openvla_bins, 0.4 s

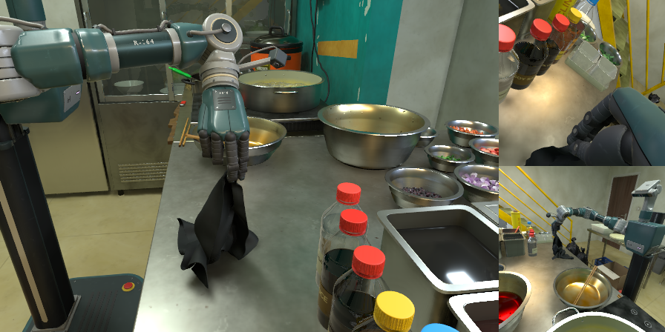R -22 12 587, 1 90 43, 14 42 -89, 0, tips 16 41 124, 23 46 124, 6 49 126, -9 41 57, -21 40 52. Camera 1253, 0 -91 -43

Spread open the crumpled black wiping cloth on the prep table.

104 97 118 128 79 103 0 128 128 128 128 128 128 128 128 128 128 130 127 128 129 127
